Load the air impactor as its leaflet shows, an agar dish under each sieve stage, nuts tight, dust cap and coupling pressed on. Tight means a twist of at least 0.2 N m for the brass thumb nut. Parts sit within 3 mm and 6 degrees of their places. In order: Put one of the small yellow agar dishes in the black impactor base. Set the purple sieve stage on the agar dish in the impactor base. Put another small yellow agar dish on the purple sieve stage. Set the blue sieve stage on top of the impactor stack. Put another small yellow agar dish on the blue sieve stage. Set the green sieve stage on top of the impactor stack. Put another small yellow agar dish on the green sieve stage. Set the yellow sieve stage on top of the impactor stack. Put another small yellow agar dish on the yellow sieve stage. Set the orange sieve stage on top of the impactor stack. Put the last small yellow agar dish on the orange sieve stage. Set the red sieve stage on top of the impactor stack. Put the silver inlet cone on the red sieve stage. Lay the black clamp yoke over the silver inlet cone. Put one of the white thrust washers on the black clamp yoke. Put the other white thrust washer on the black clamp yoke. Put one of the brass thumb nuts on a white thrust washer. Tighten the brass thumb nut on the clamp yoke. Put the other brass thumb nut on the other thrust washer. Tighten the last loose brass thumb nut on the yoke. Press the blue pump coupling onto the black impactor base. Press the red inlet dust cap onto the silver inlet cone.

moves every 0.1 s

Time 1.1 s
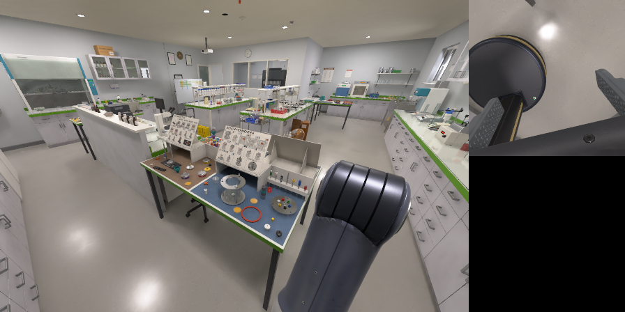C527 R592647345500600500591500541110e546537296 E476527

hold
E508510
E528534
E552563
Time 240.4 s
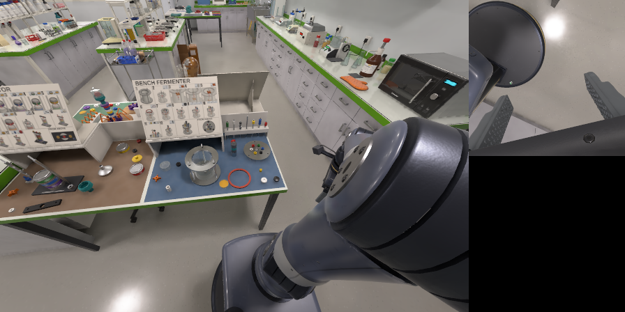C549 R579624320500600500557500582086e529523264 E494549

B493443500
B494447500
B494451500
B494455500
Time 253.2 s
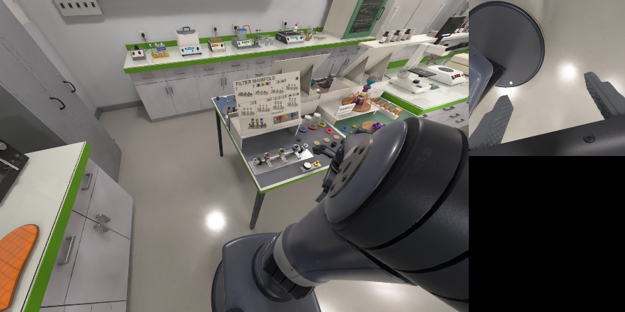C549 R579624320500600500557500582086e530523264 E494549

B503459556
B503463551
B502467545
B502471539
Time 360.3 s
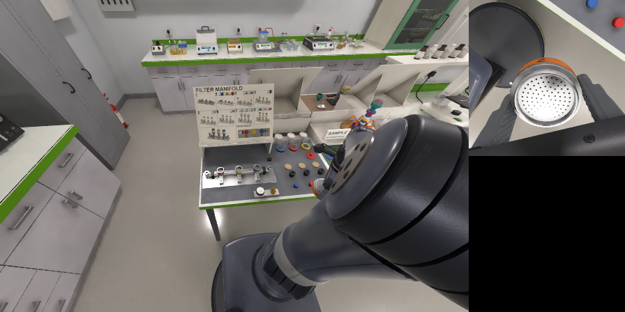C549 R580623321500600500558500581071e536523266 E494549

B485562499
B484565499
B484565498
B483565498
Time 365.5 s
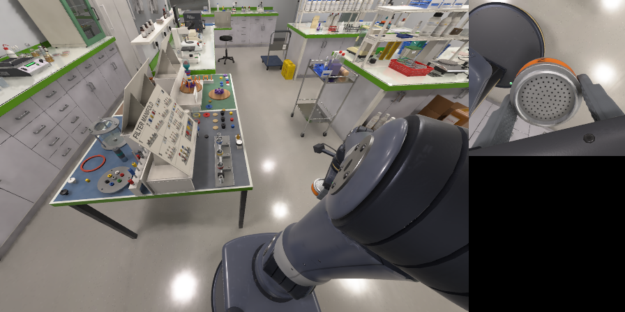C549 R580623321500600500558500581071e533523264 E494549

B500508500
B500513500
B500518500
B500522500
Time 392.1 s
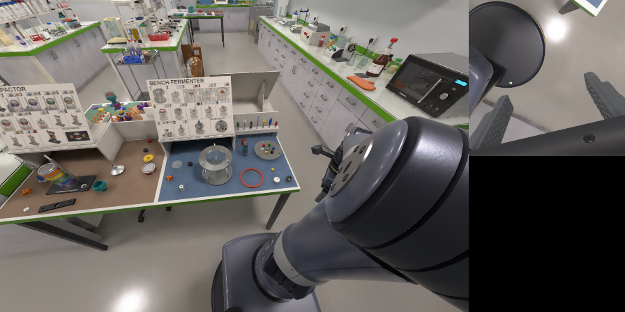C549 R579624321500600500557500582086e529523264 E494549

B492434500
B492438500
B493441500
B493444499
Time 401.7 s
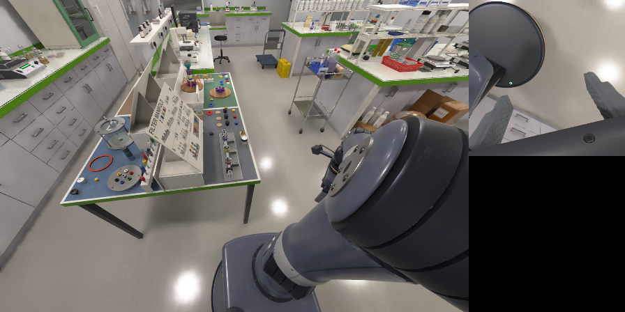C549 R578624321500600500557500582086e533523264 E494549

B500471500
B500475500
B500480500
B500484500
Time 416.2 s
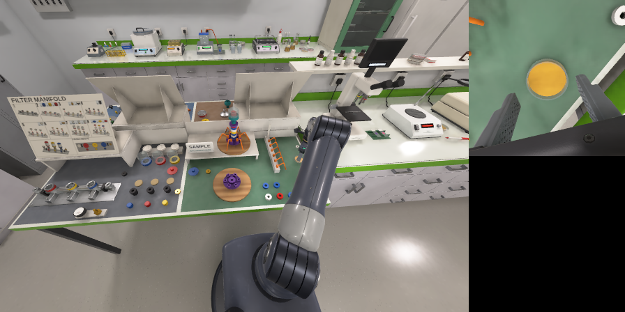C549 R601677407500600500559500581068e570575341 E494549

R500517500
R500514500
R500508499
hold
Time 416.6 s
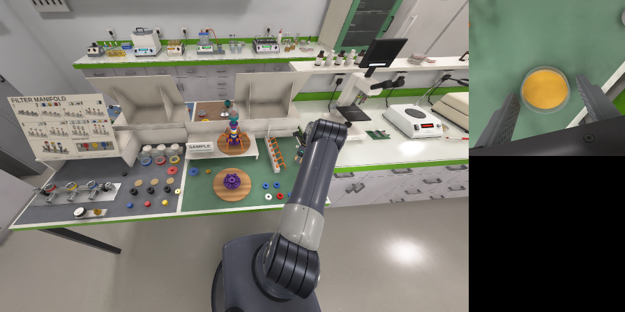C549 R601683407500600500559500581068e571579342 E494549

hold
R499499500500500500482
hold
R500499499
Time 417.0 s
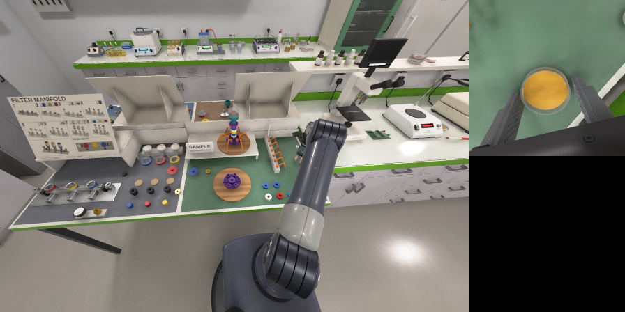C549 R601683407500600500559500581059e571579343 E494549

hold
R500496499
R499486499
R499475499
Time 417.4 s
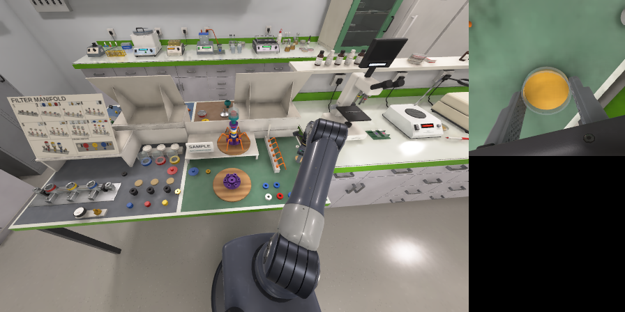C549 R601681407500600500559500581053e570577342 E494549

R500473499
R500477499
R500487499
R500494499
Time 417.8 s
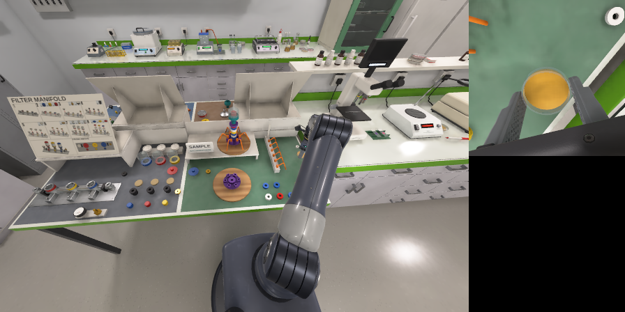C549 R601672407500600500559500581053e569572340 E494549

hold
hold
R499487497
R498473494
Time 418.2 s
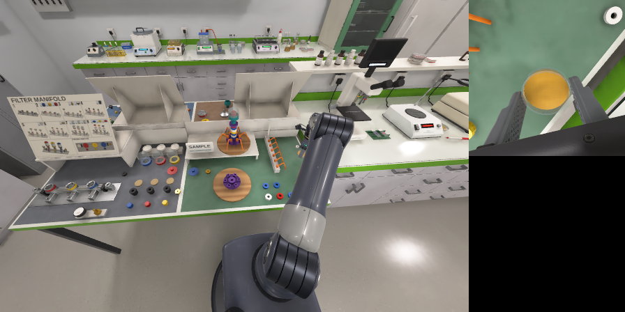C549 R601668406500600500559500581053e569571339 E494549

R496463484
R494461472
R491464461
R489470453
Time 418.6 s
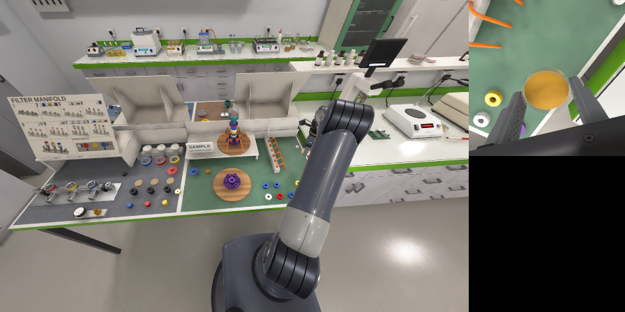C549 R598653393500600500559500581053e565555329 E494549

R488475450
R488477450
R488479449
R488480449
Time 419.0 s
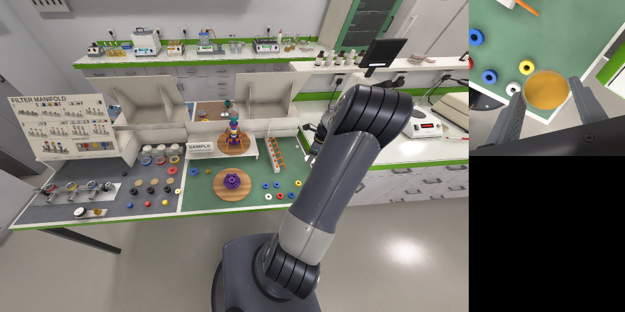C549 R592644372500600500559500580053e560539312 E494549

R487480451
R487481452
R488480451
R488479450
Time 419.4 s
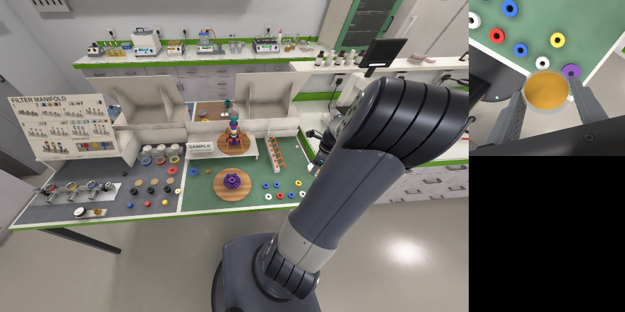C549 R587635351500600500559500581053e552529294 E494549

R488480450
R488482451
R488483452
R489483454
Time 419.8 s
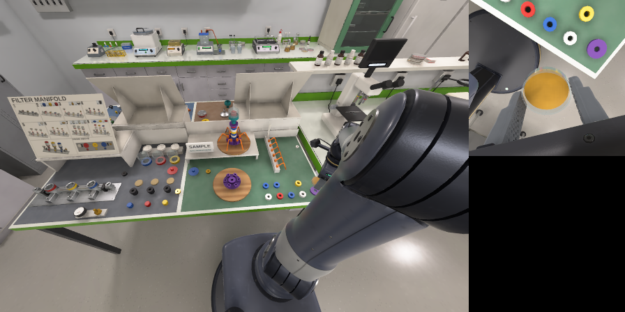C549 R581627330500600501559500581053e541523275 E494549

R491487465
R493491476
R497495488
hold
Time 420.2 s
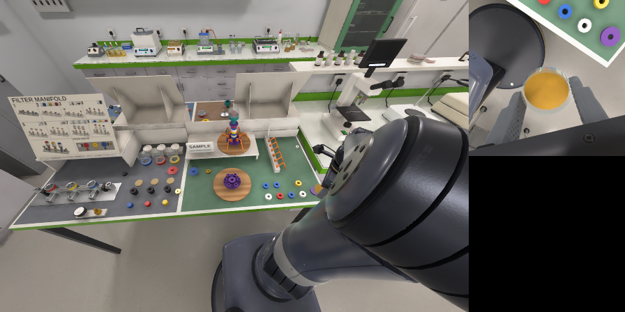C549 R579624321500600500559500580053e533523264 E494549

R500500500
hold
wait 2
R501500501
hold
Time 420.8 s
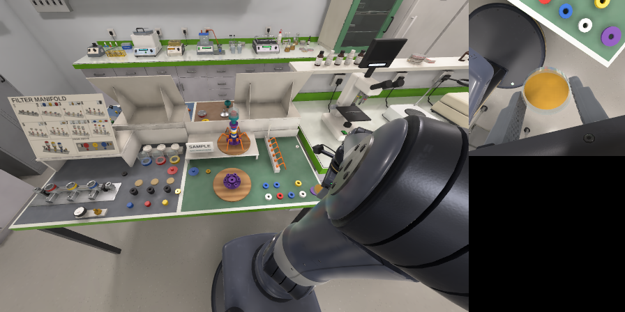C549 R579624321500600500559500581053e533523265 E494549

hold
hold
B500501500
B500504500
R500500500 B499508500
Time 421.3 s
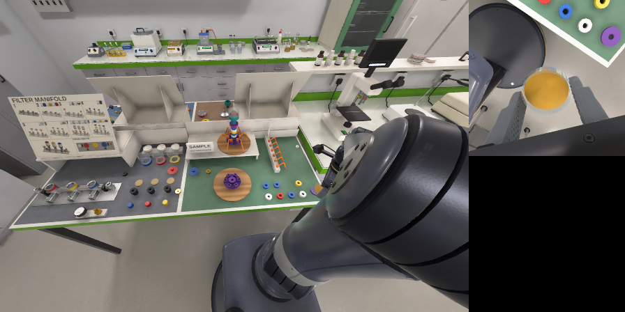C549 R579624321500600500559500581053e533523265 E494549

B499512500
B499516500
B499520499
B498524499
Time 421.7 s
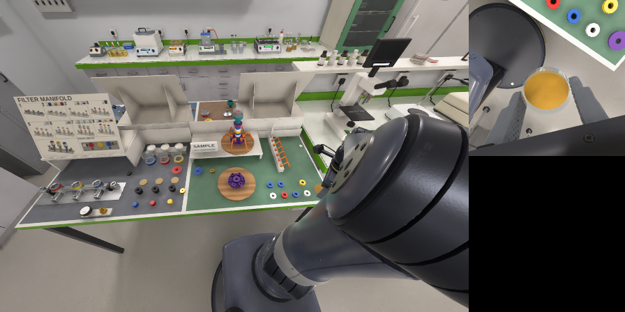C549 R579624321500600500559500581053e533523265 E494549

B497528499
B497532499
B497537499
B497540500
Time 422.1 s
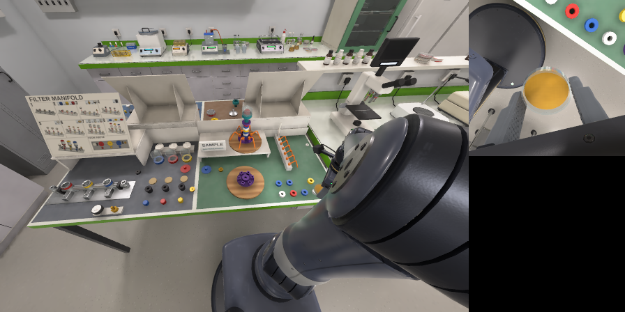C549 R579624321500600500559500581053e533523265 E494549

B497543499
B497547499
B496551499
B496553499
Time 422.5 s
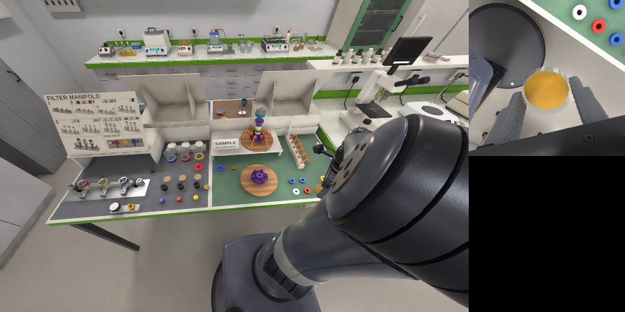C549 R579624321500600500559500581053e533523265 E494549

B495556499
B495559499
B495562498
B495563498
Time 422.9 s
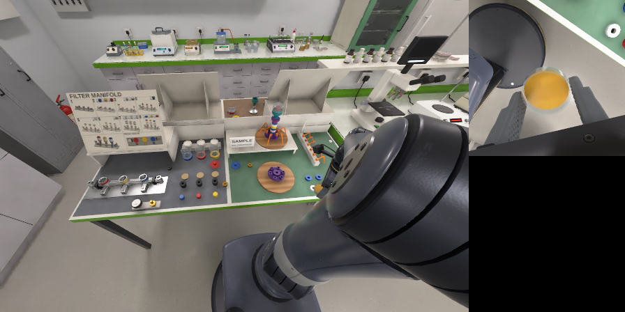C549 R579624321500600500559500581053e533523265 E494549

B495566499
B495569499
B495571498
B494571498
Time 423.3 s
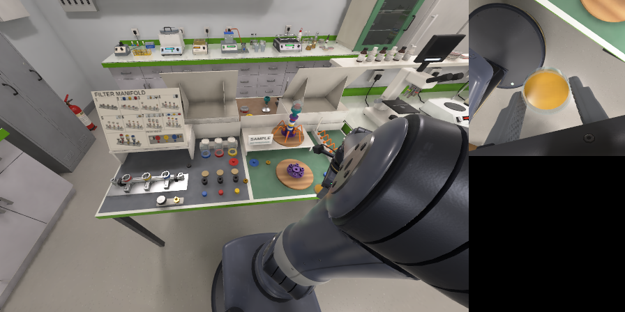C549 R579624321500600500559500581053e533523265 E494549

B494572499
B494574499
B495574498
B494576498
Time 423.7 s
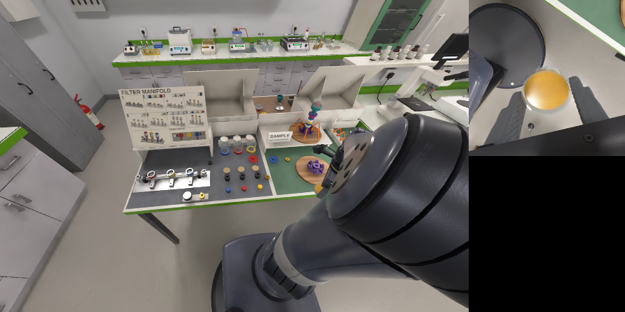C549 R579624321500600500559500581053e533523265 E494549

B494575498
B494576498
B494575499
B494576499
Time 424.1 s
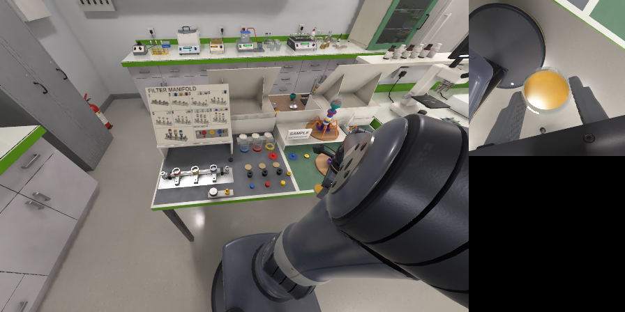C549 R579624321500600500559500581053e533523265 E494549

B495574498
B495574498
B494573499
B494571499
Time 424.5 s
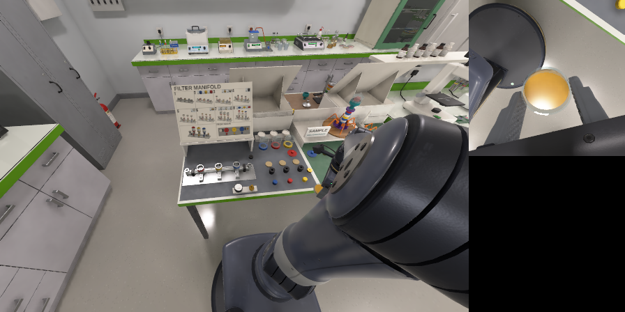C549 R579624321500600500559500581053e533523265 E494549

B494570498
B495569498
B495566499
B495565499
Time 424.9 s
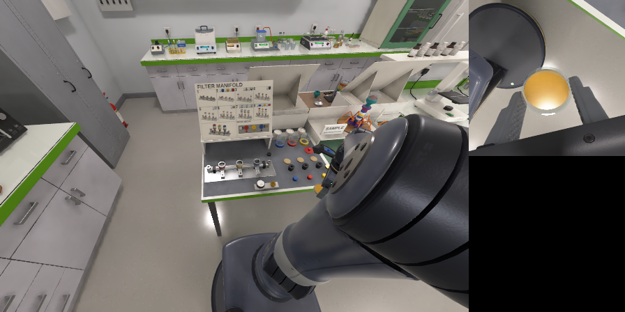C549 R579624321500600500559500581053e533523265 E494549

B495563498
B495560498
B496556499
B496555499
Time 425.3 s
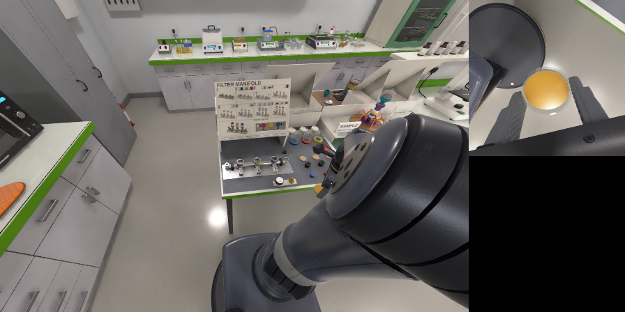C549 R579624321500600500559500581053e533523265 E494549

B496551499
B496547499
B497544499
B497541499
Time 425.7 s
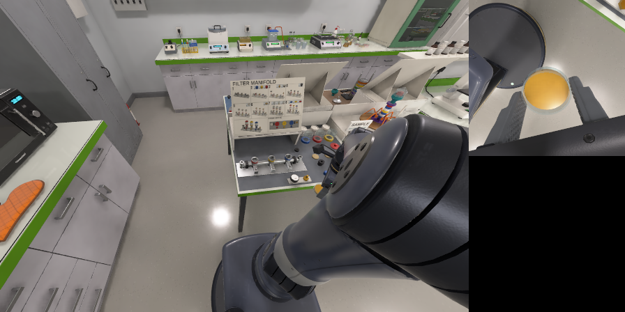C549 R579624321500600500559500581053e533523265 E494549

B497538499
B497534499
B498530500
B498525500
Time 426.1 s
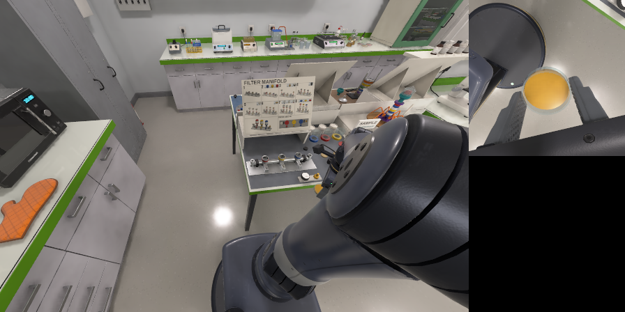C549 R579624321500600500559500581053e534523265 E494549

B498521499
B498517499
B499513500
B500509500
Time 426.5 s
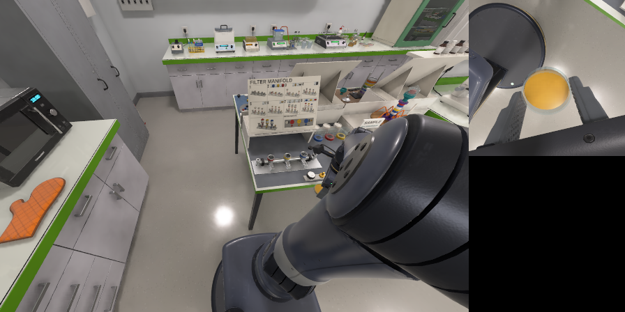C549 R579624321500600500559500580053e534523265 E494549

B500505500
B500503499
B500505494
B500509488
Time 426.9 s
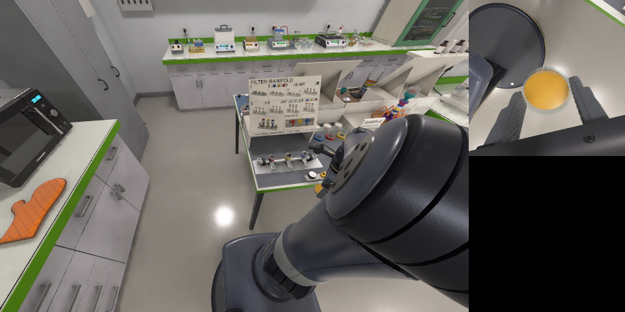C549 R579624321500600500559500581053e533523265 E494549

B499514481
B500520474
B500525467
B500530460
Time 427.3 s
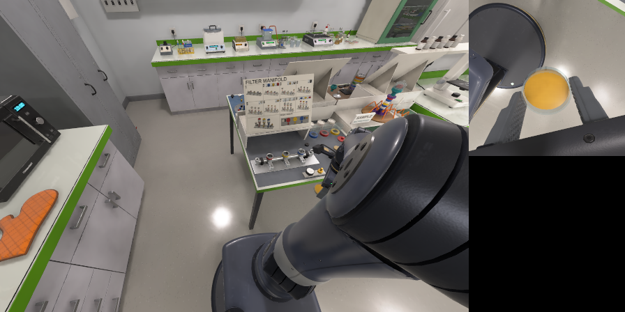C549 R579624321500600500559500581053e533523265 E494549

B500535454
B501539449
B502543443
B502547438
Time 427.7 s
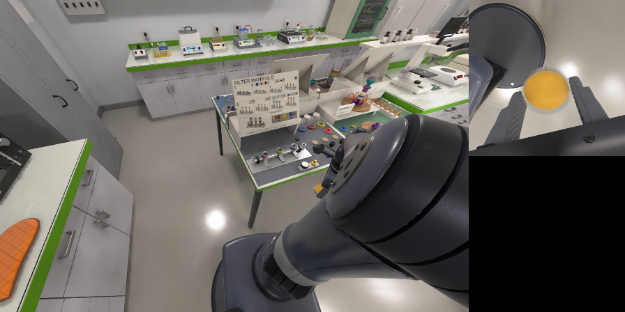C549 R579624321500600500559500581053e533523265 E494549

B502551434
B502553430
B502555427
B503558423
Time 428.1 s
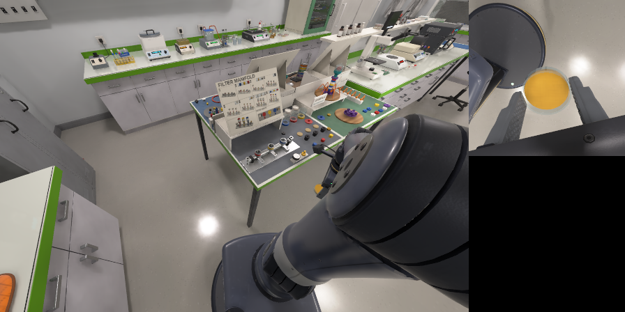C549 R579624321500600500559500581053e533523265 E494549

B503560421
B503563417
B503563417
B504563416
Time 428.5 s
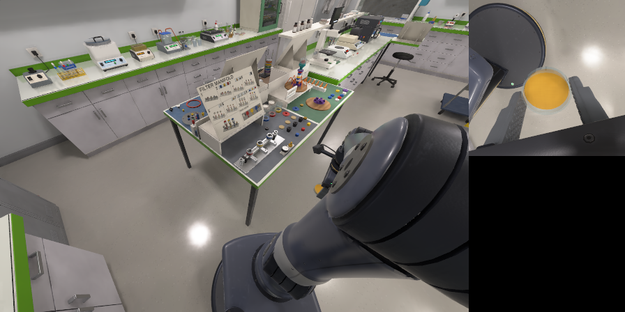C549 R579624321500600500559500581053e533523265 E494549

B504563417
B503564415
B503562418
B503562418
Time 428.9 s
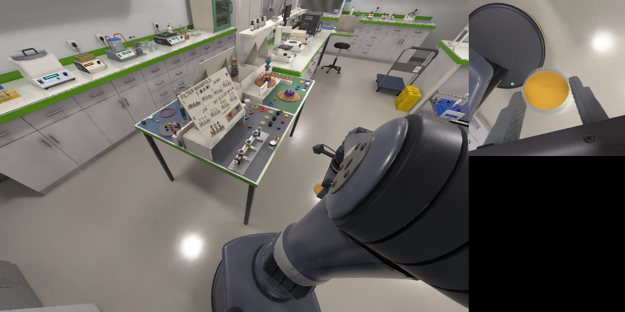C549 R579624321500600500559500580053e533523265 E494549

B503562419
B503559422
B503556425
B503554428
